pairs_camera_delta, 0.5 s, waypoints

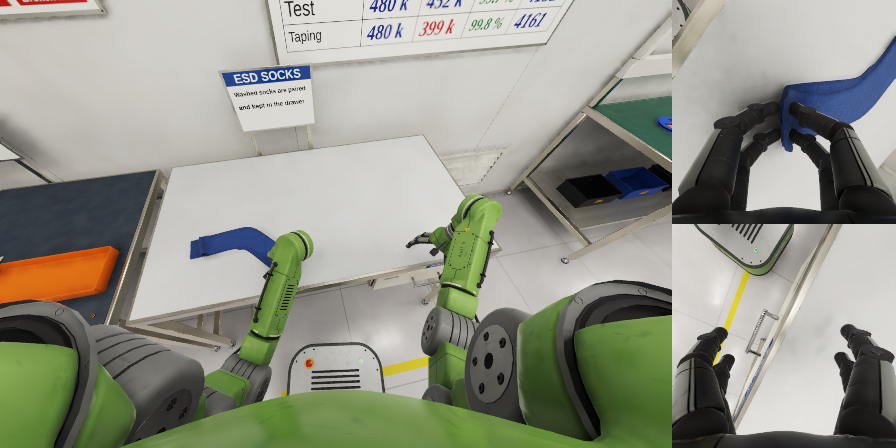R 312 115 760, -17 57 80, -63 -69 35, 126, tips 18 -71 147, 18 71 147, -18 71 147, -18 -71 147. L -192 128 785, -35 27 90, -72 -69 -7, 7, tips 18 11 147, 18 -12 148, -18 -11 148, -18 12 147. Base. Camera 1545, 0 -55 -83

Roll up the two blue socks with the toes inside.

R: position x=+0 y=+0 z=+0 grip=-1 thumb thumb_x=+0 thumb_y=+0 thumb_z=+0 index index_x=+0 index_y=+0 index_z=+0 middle middle_x=+0 middle_y=+1 middle_z=+0 ring ring_x=+0 ring_y=+0 ring_z=+0 | L: position x=-4 y=-10 z=-11 rotation rx=-9.4 ry=+10.0 rz=-6.7 grip=-7 thumb thumb_x=+0 thumb_y=-10 thumb_z=-3 index index_x=+0 index_y=+13 index_z=-4 middle middle_x=+0 middle_y=+14 middle_z=-5 ring ring_x=+0 ring_y=-13 ring_z=-4 | base forward=+0 left=+0 turn_left=+0.0
